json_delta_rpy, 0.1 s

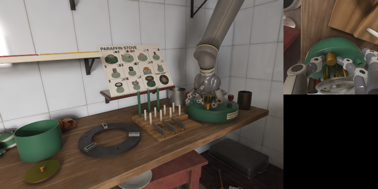R 611 71 94, 30 -24 -92, 79 61 10, 25, tips 0 -24 175, 30 94 176, 0 24 178, -30 94 176. Base. Camera -77 487 355, 96 -12 -25, -14 -99 -6

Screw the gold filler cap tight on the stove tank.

{"arm": {"rotation": {"roll": 0.0, "pitch": 0.0, "yaw": -0.4}, "grip": 0.07}}
